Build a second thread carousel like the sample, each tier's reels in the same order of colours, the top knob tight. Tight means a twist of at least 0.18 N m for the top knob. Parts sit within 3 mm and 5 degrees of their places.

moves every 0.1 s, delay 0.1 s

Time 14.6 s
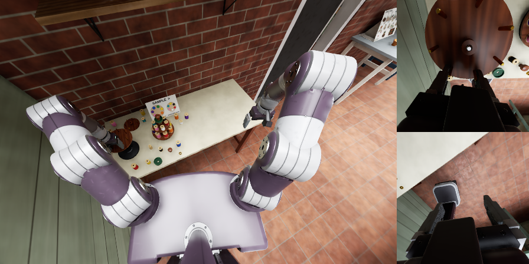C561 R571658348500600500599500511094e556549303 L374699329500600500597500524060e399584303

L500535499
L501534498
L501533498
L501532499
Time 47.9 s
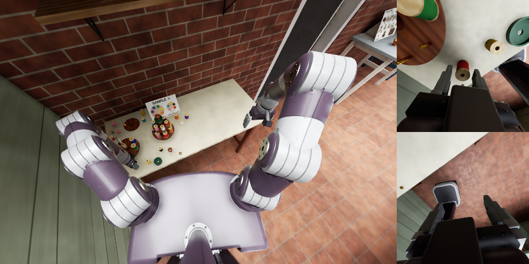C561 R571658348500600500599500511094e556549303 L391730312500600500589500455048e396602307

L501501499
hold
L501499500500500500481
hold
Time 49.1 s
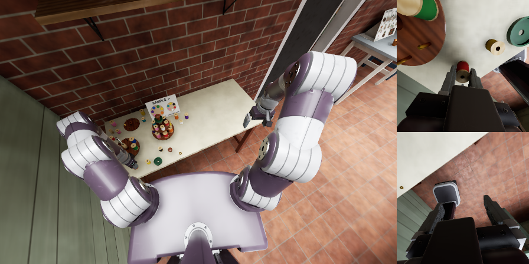C561 R571658348500600500599500511094e556549303 L391727312500600500589500454032e397600307

Re500499500 L500469499e509472490
L500473499e509477490
L501482499e506485494
L500491499e502493497
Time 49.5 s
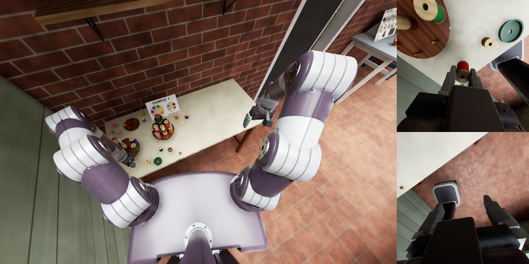C561 R571657348500600500599500511094e555549303 L391717312500600500589501454032e399591304

Le501498499
hold
hold
L498497501500501500500
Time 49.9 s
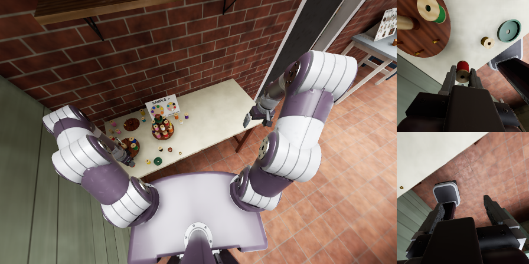C561 R571657348500600500599500511094e556549303 L391716312500600500589500454032e400590303

L494494504500502500500
L488490509500505500500
L482488513500507500500
L475485518500509500500
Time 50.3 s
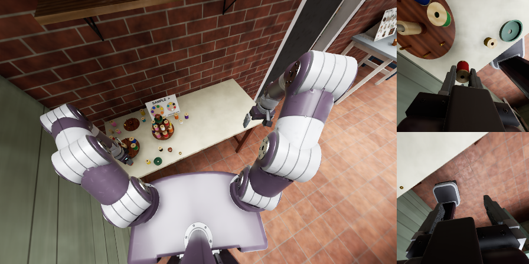C561 R571657348500600500599500511094e555549303 L385712317500600500585500447032e399588303

L468483523501512501500
L464485526501513501500
L462488528500513500500
L463492527500512500500
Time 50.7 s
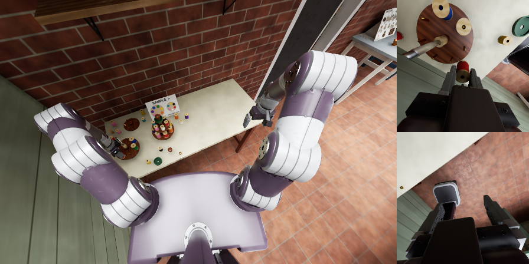C561 R571657348500600500599500511094e556549303 L369706328500600500573500432032e396589303

L465496525501511501500
L472498520501509501500
L480499514501507501500
L489502507500504501500
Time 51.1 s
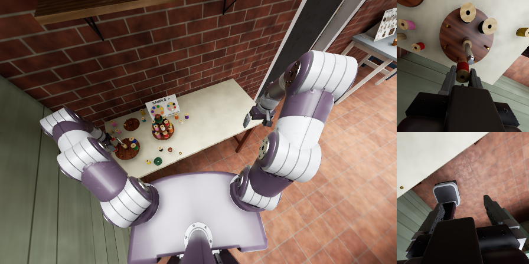C561 R571657348500600500599500511094e556549303 L358706336500600500564500423032e392596304

L496505503
hold
hold
hold
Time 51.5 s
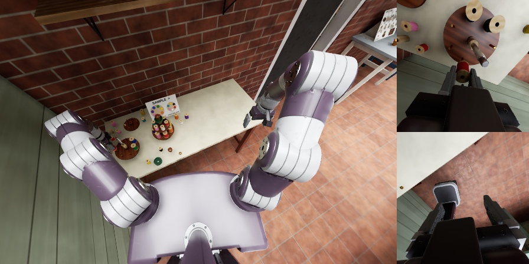C561 R571657348500600500599500511094e556549303 L357708337499600500564500423032e392598305

L501507500
L501515501
L501513501
L500506500
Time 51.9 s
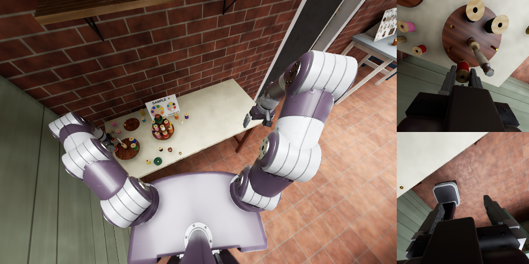C561 R571657348500600500599500511094e556549303 L358713337500600500564500423032e392603305

L500503499501501500500
L501503498
L501502499
hold
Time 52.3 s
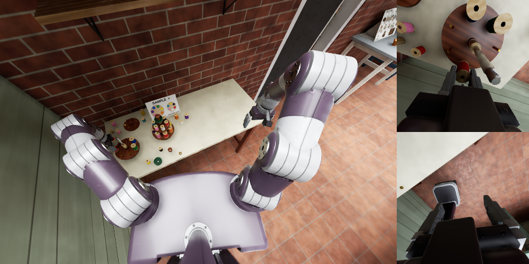C561 R571657348500600500599500511094e556549303 L357714337500600501563501423032e391604305

hold
hold
L501504499
L501509499
L501513499
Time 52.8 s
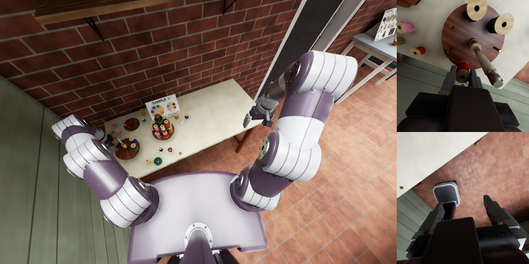C561 R571657348500600500599500511094e556549303 L357716337500600500563500423032e391606306

L501514499
L500510499
L501505499500500500514
L501502499500500500510
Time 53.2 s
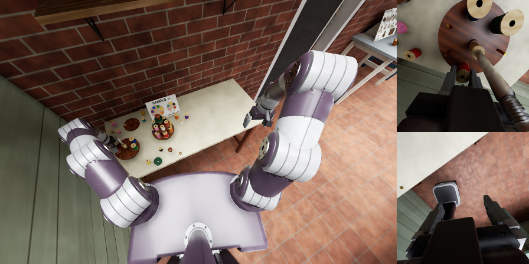C561 R571657348500600500599500511094e556549303 L357721337500600500563500423045e391611306

hold
hold
L501498499
L501494499
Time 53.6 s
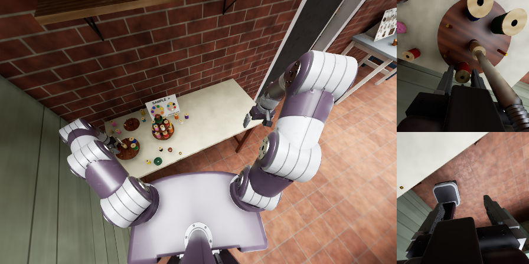C561 R571657348500600500599500511094e556549303 L358721337500600500563500423042e391611306

L500489500
L500481500
L500472499
L500463499
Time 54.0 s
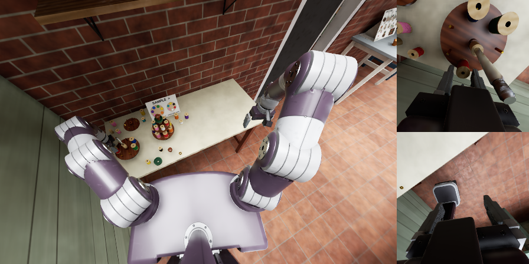C561 R571657348500600500599500511094e556549303 L357714337500600501563501423042e391604305

L501458500500500500507
L501461499
L501469498
L500480498
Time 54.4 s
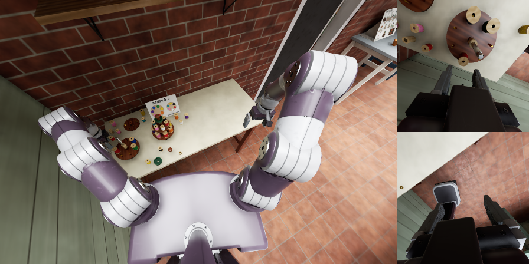C561 R571657348500600500599500511094e555549303 L357697337499600501563501423049e393591304

L500488499
hold
hold
hold
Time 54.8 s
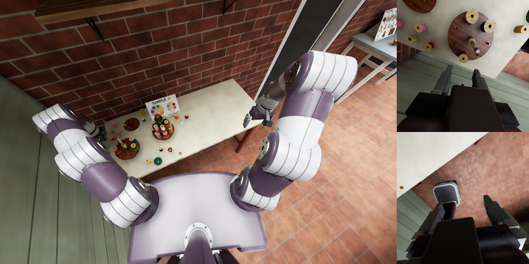C561 R571657348500600500599500511094e556549303 L357696337500600500563501423049e394589303

hold
B503500500
B511502500
B522504500
B533506501
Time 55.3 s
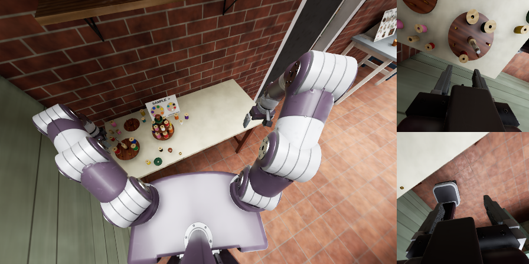C560 R570657349500600500599500511094e555549306 L357695339500600501563501423049e393589306

B543507501
L499501504 B551509501
B556510501
B559510501
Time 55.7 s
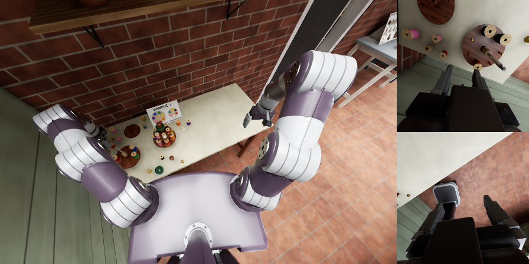C561 R571657348500600500599500511094e556549303 L357695338500600501563501423049e393589303

B559510500
B556510500
B551509501
B544507501
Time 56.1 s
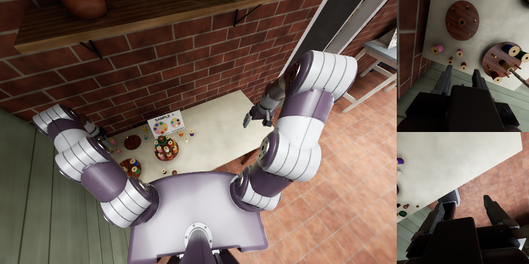C561 R571657347500600500599500511094e556549302 L357696337500600500563500423049e394589302

B534506501
B523504500
B512502500
hold
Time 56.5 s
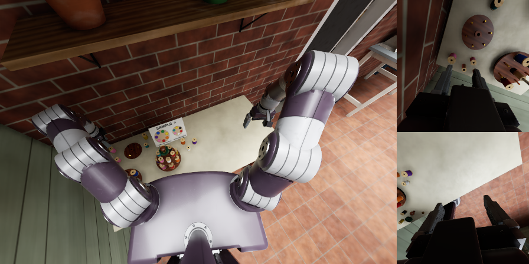C561 R571657346500600500599500511094e556548300 L357696336500600500563500423049e394588301

hold
hold
hold
hold
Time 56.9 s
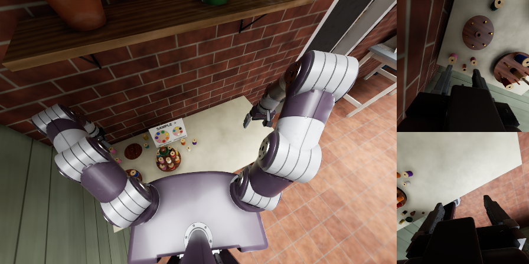C561 R571657348500600500599500511094e555549304 L357695338500600501563501423049e393589304

hold
hold
hold
L505500501
